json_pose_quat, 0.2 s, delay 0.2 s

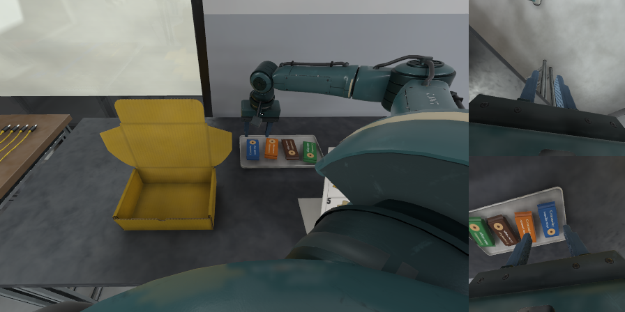R 456 -459 126, 12 -8 -99, 65 76 1, 58. L 360 301 185, 0 0 -100, 0 100 0, 30. Base. Head -40 46. Camera 91 -52 572, 53 -45 -72, -65 -76 0
{"right": {"position": [0.456, -0.459, 0.126], "rotation": [0.070, 0.344, 0.936, -0.019], "gripper": 0.058}, "left": {"position": [0.360, 0.301, 0.185], "rotation": [0.000, -0.001, -1.000, 0.000], "gripper": 0.030}, "base": [0.000, 0.000, 0.000], "head": [-0.701, 0.799]}

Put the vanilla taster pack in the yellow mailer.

{"right": {"position": [0.467, -0.464, 0.119], "rotation": [0.067, 0.347, 0.935, -0.024]}, "left": {"position": [0.360, 0.301, 0.184]}, "head": [-0.700, 0.799]}
